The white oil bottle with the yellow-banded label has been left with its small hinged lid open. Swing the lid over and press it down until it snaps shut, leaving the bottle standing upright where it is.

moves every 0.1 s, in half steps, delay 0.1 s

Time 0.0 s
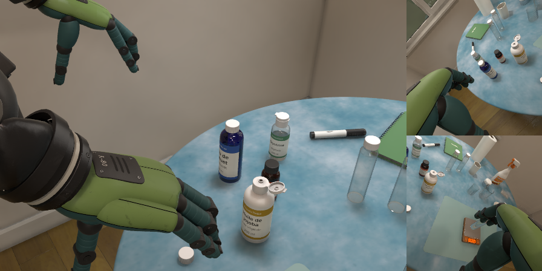C536 R486583317499600500592501539096t515488623i521606624m504606625r487607622l472604602e437578239 L459581403501600500408501461096t515512623i521394624m504394625r487393622l472396602e373562444

hold
Lt507496501i500497499m500499500
Lt537474501i501491496m500491499r500496499
Lt557443487i503475486m500478495r499487495l497496497
Lt549419466i505470479m500462483r497472485l494491493
Lt509414453i504473478m500465480r496470480l490484486
Lt485441465i503485485m501479484l491484485
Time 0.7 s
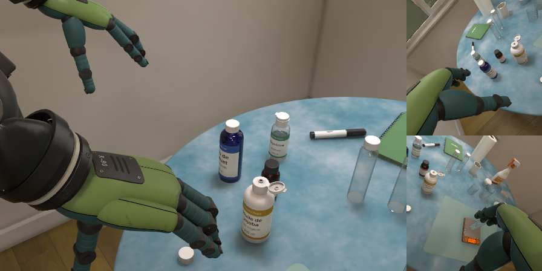C536 R486583317499600500592501539096t515488623i521606624m504606625r487607622l472604602e437578239 L459582403500600500408501461073t575458611i524372612m504369619r486378615l469393601e373562444

Lt480470482i501495495m501492492r498491492l495493493
Lt488490495i501497497m500500499l498498497
Lt494502506i501506506m500529517r500512510l499502501
Lt491511513i502517513m500583513r503556522l502525513
Lt484518516i502524517m501605472r506597495l511566504
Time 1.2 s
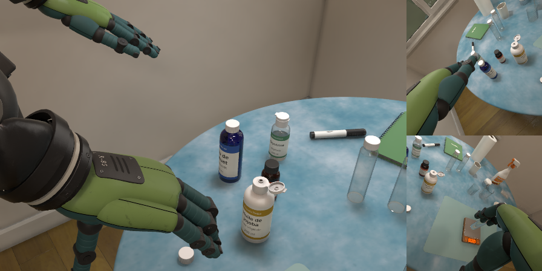C536 R486583317499600500592501539096t515488623i521606624m504606625r487607622l472604602e437578239 L459581403501600500408501461026t558399578i527361603m504356612r483360603l462383592e373562444

Lt477519512i502515509m501573442r506585451l516576470
Lt484513507i501511506r502543440l511548450
Lt491504501i500508503r501507464
Lt499502500m500500493
Lm500499495r500500496l501499496
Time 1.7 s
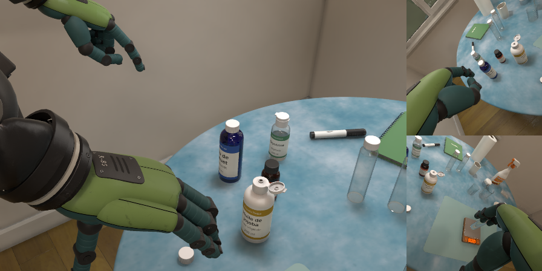C536 R486583317499600500592501539096t515488623i521606624m504606625r487607622l472604602e437578239 L459582403500600500408501461000t533420595i529389621m505461568r490462561l478463557e373562444

L507508493504500499500t500502500m500498496r500500498
L521522481512500496500
L536538467523498494500l500500499
L548550454530496491500
L557558445534496489500
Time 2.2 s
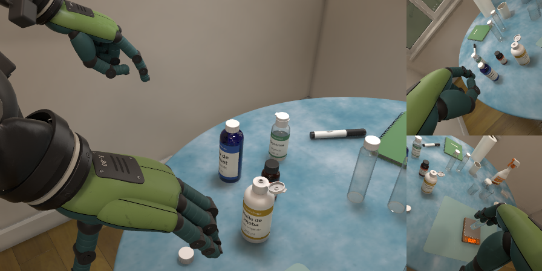C536 R486583317499600500592501539096t515488623i521606624m504606625r487607622l472604602e437578239 L464586400503600509408506461000t533422595i529390621m505459564r490462559l478463555e379567441

L560562443536498489500
L561564445536498489500
L560562446538498488500
L558562447538498488500
L559564449536498489500
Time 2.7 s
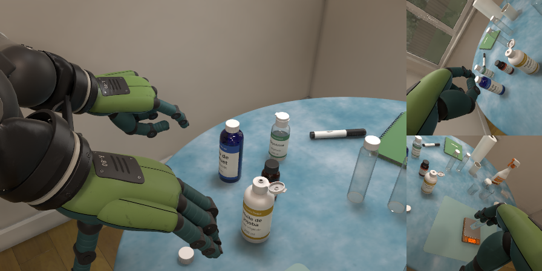C536 R486583317499600500592501539096t515488623i521606624m504606625r487607622l472604602e437578239 L480602386511590542411528464000t533422595i529390621m505459564r490463559l478463554e399581422

L561566447536498489500e552524422
L560564450536498489500e552520417
L557558455534498489500e542518417
L548552461529498489500e534516423
L540542470523498491500
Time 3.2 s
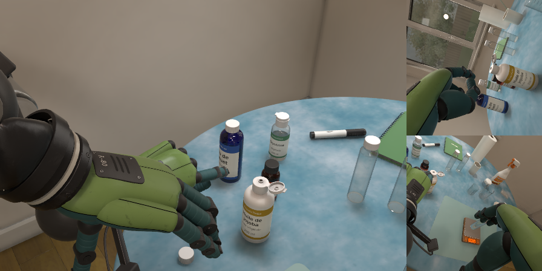C536 R486583317499600500592501539096t515488623i521606624m504606625r487607622l472604602e437578239 L498619373518568571416548476000t533422595i529390621m505459564r490463559l478463554e415589396

L529532479517500496500
L518520487510500498500
L507508495
L502502499
hold
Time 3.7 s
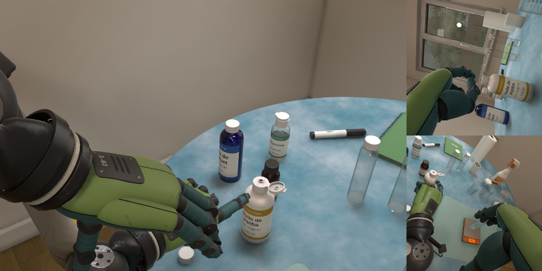C536 R486583317499600500592501539096t515488623i521606624m504606625r487607622l472604602e437578239 L504625369519558579418553481000t533422595i529390621m505459564r490463559l478463554e417590388

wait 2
L515510504
L533520509
L545526512
L550530516
L552532522
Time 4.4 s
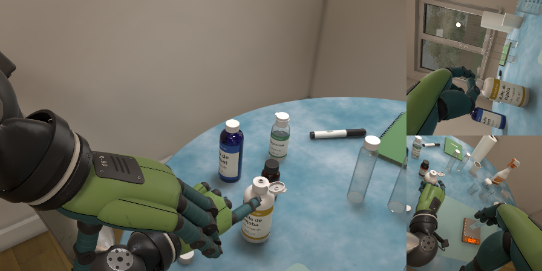C536 R486583317499600500592501539096t515488623i521606624m504606625r487607622l472604602e437578239 L511629371519559579417553480000t533422595i529390621m505459564r490463559l478463554e420589382

L547530528
L532520529
L517508525
L506492515
L500478507499500498500
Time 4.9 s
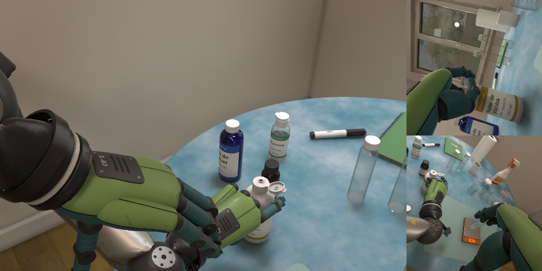C536 R486583317499600500592501539096t515488623i521606624m504606625r487607622l472604602e437578239 L520634378519559579417553481000t533422595i529390621m505459564r490463559l478463554e422588378

L498468501491500501500e501486533
L496464501483500504500
L491464504476500507500
L484466509471500508500
L480470514469500507500
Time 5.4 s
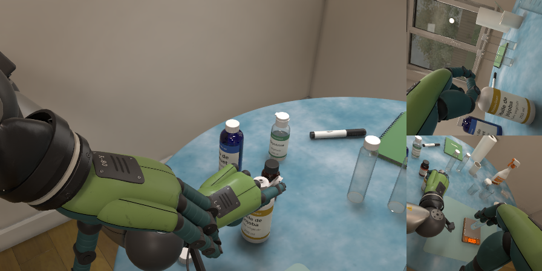C536 R486583317499600500592501539096t515488623i521606624m504606625r487607622l472604602e437578239 L518626378517570569416547474000t533422595i529390621m505459564r490463559l478463554e420585389

L478478513467500509500
L476486514467500509500
L476494514469500507500
L482498513469500507500
L489502508470498509500
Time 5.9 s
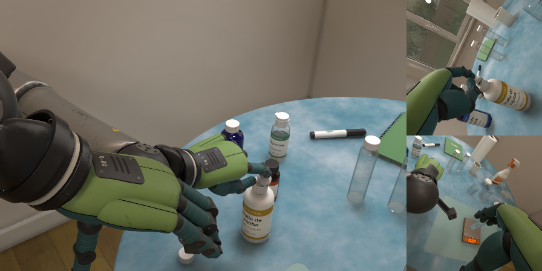C536 R486583317499600500592501539096t515488623i521606624m504606625r487607622l472604602e437578239 L512622381512588545413531462000t533422595i529390621m505459564r490463559l478463554e414585402

L491510504480498507500e492498516
L494518499491500501500
L497512500i500501501
Li501502501
L500508500500500503500
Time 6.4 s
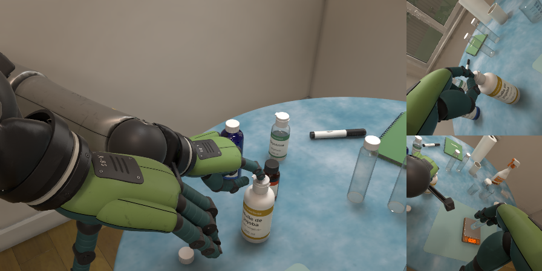C536 R486583317499600500592501539096t515488623i521606624m504606625r487607622l472604602e437578239 L510624381510594533412524458000t533422595i528388620m505459564r490463559l478463554e413585404

L500508500i501503502
Li501504502
L498506501i501505502
L498494501i501504502
L496476501i501504502
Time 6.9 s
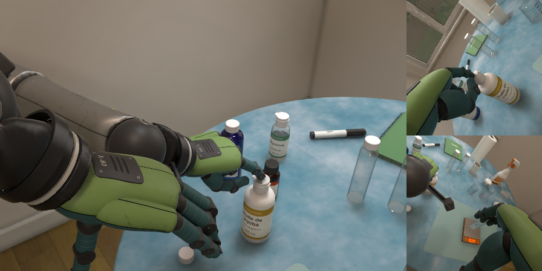C536 R486583317499600500592501539096t515488623i521606624m504606625r487607622l472604602e437578239 L510624381510594533412524458000t533422595i528389621m505459564r490463559l478463554e413585404

L484446499i501503501
L471420496i500501500
L451418496i500499499
L435430494i499498499e485482538
L431446495
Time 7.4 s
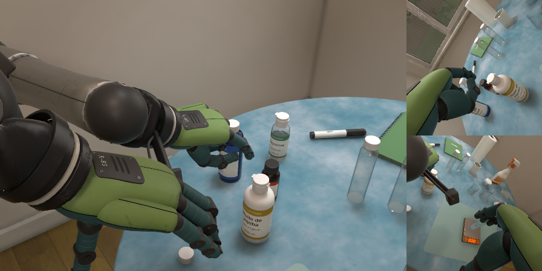C536 R486583317499600500592501539096t515488623i521606624m504606625r487607622l472604602e437578239 L502607380509594533412523458000t533422595i529391622m505459564r490463559l478463554e411581411

L435460494
L456480497
hold
L497500500
hold
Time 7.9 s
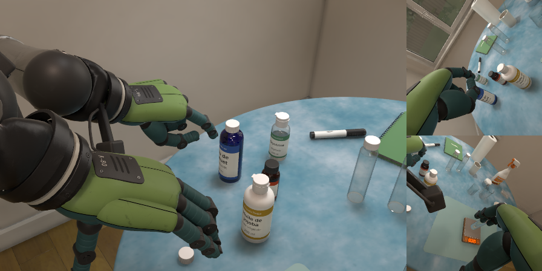C536 R486583317499600500592501539096t515488623i521606624m504606625r487607622l472604602e437578239 L490600379509594533412523458000t533422595i529390622m505459564r490463559l478463554e408581415

hold
hold
hold
hold
hold
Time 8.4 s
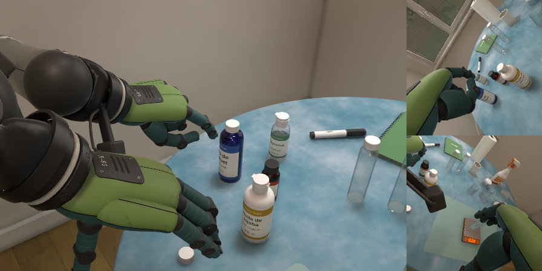C536 R486583317499600500592501539096t515488623i521606624m504606625r487607622l472604602e437578239 L490600379508594533412523458000t533422595i529390622m505459564r490463559l478463554e408581415

hold
hold
hold
hold
hold
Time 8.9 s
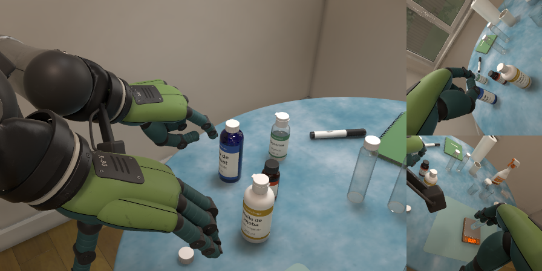C536 R486583317499600500592501539096t515488623i521606624m504606625r487607622l472604602e437578239 L490600379508594533412523458000t533422595i529390622m505459564r490463559l478463554e408581415

done
